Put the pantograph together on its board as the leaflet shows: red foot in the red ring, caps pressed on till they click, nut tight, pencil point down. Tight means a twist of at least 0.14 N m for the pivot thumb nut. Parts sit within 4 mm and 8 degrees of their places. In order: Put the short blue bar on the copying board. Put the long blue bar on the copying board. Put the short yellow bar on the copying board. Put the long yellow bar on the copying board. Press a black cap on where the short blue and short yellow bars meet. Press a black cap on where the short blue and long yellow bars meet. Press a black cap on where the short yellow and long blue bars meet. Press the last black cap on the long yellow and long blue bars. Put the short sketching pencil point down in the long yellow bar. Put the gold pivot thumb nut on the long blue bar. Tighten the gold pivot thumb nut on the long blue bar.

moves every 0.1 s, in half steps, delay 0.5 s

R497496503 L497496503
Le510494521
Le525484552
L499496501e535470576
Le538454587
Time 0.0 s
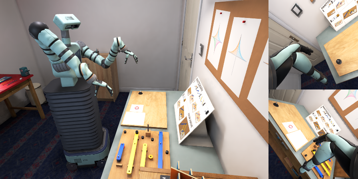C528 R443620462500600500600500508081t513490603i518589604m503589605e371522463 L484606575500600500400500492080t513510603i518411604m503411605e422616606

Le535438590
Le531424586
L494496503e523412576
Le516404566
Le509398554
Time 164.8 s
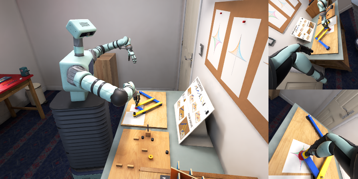C528 R493668509500600500558500582000t511542602i518539604m504540604e472602419 L485616616500600501443500582080t513510603i518411604m503410605e406593652

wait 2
R499502496t505516490i499491494m501497497
R497496494t502495500i500506500m500508501e503492500
R497494494t502480503i501515502m500516502
R497492497t502478503i501516502m500515502
hold
R497498500m501505500
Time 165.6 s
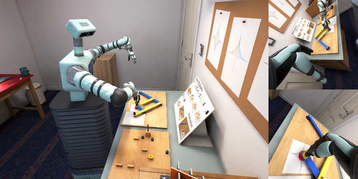C528 R493668510500600500558500582000t511543602i518539603m503539603e472602420 L485616616500600501443500582080t513510603i518411604m503410605e406593652

R497506500
R497512497
R499512499
R497510500
R497506500
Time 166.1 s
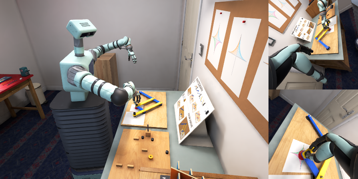C528 R493667509500600500558501581019t513524604i518555605m503555605e472600419 L485616616500600501443500582080t513510603i518411604m503410605e406593652

hold
hold
hold
Rt500505500i500494500m500495500
hold
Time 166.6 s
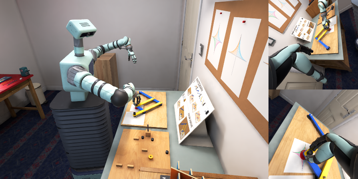C528 R492670509500600499558501581024t513521604i518557605m504557605e472603420 L485616616500600501443500582080t513510603i518411604m503410605e406593652

Ri500494500m500495500
Rt500504500i500494500m500495500
Rt500504500i500494500m500495500
Ri500494500m499500500
Rt500502499i499497499m500499499
Rt500506498i499496498m500498499
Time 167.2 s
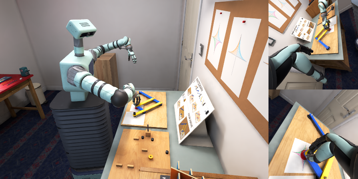C528 R492671510500600500558501581015t513525604i518552606m504553605e472603420 L485616616500600501443500582080t513510603i518411604m503410605e406593652

hold
hold
R497494497t500505499
R500492497m500497499
Rt500504499
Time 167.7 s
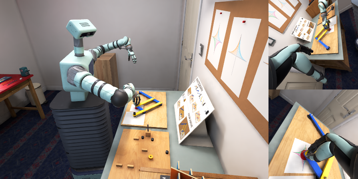C528 R492671510500600500558501581010t513527604i518547606m503551605e472603420 L485616617500600501443500582080t513510603i518411604m503410605e406593652

R497496497
hold
hold
R499500499
R499502499
R499502499
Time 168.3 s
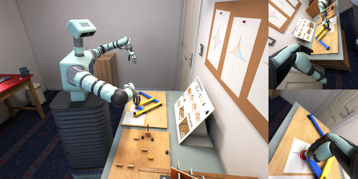C528 R493670509500600500558501581009t513527604i518547606m503550605e472603420 L485616616500600501443500582080t513510603i518411604m503410605e406593652

hold
hold
hold
Rt500502499i500498499m500499499
Rt500499500i500499500m500500501
Ri500501500m500501500
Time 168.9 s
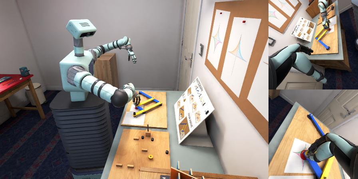C528 R492671510500600500558501581009t513527604i518547605m503550605e472603420 L485616617500600501443500582080t513510603i518411604m503410605e406593652

Rt500498500i500502500m500502500
Rt500498500i500502500m500503500
Rt500497500i500503500m500503500
Rt500492500i500512499m500508499
Rt500494500
Ri500507500m500505500
hold
R499490499
R500478497
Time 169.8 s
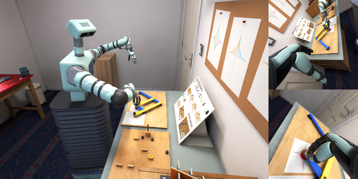C528 R493671509500600500558501581016t513524604i518551606m503554606e472603420 L485616616500600501443500582080t513510603i518411604m503410605e406593652

R500470497
R499468499
R499476499
R499488499
hold
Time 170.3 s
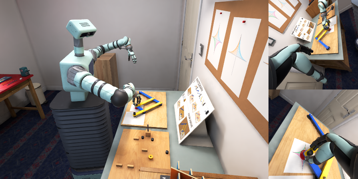C528 R493670509500600500558501581029t513518604i518560605m503560605e472603420 L485616616500600501443500582080t513510603i518411604m503410605e406593652

hold
R500490475501512499500
R502484452501522499500
R501484445500526500500
R499486443500528500500
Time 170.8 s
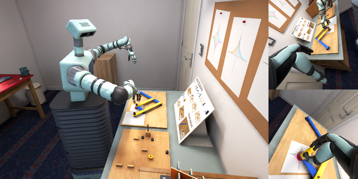C528 R493664509500600500558501581029t513518604i518560605m503560605e472599419 L485616616500600501443500582080t513510603i518411604m503410605e406593652

R501484445500528500500
R499486446500526500500
R499488446500526500500e474480472
R501490445499526501500
R502488449499526501500
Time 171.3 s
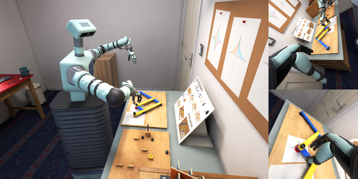C528 R493662500500600500571500571029t513518604i518560605m503560605e468597413 L485616616500600501443500582080t513510603i518411604m503410605e406593652

R502488449499528499500
R502492449499528499500
R500496449500526500500
R501496448500526500500
R501496448500526500500
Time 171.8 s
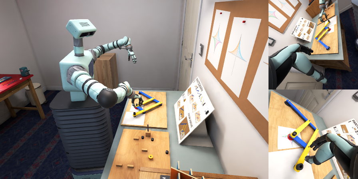C528 R494659485499600500586500551029t513518604i518560605m503560605e460593403 L485616616500600501443500582080t513510603i518411604m503410605e406593652

R501498448500526500500
R502498449500526500500
R501500448499528501500
R504502445497528500500
R504502445499526499500
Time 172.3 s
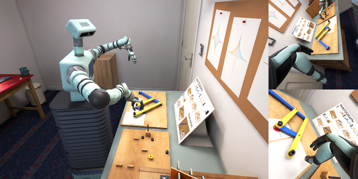C528 R495658471500600500596500527029t513518604i518560605m503560605e452589397 L485616616500600501443500582080t513510603i518411604m503410605e406593652

R502500446500526500500
R504500448500526500500
R502500449499526499500
R501500450499528499500
R500502452500528500500
